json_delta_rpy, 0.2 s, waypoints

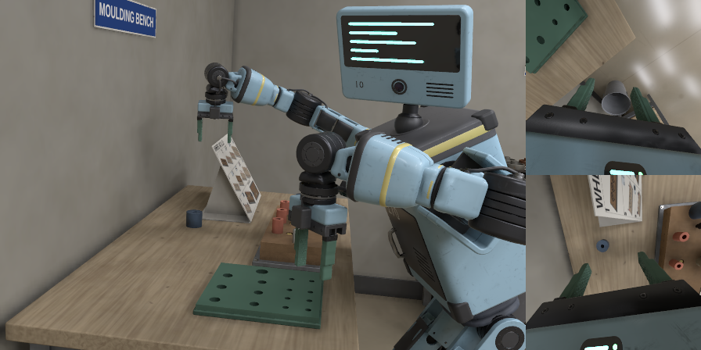R 582 -467 281, -2 -18 -98, -100 9 0, 84. L 424 404 171, 0 0 -100, -43 90 0, 65. Base. Camera 640 1329 519, -12 -97 -19, -99 11 6

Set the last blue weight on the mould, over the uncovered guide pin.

{"right": {"position": {"x": 0.0, "y": -1.2, "z": -0.5}, "rotation": {"roll": 0.1, "pitch": -0.1, "yaw": 0.0}}, "left": {"position": {"x": 0.0, "y": -1.1, "z": 0.4}, "rotation": {"roll": 0.2, "pitch": 0.1, "yaw": 0.0}}, "base": {"forward": 1.2, "left": 2.2, "turn_left": 0.3}}
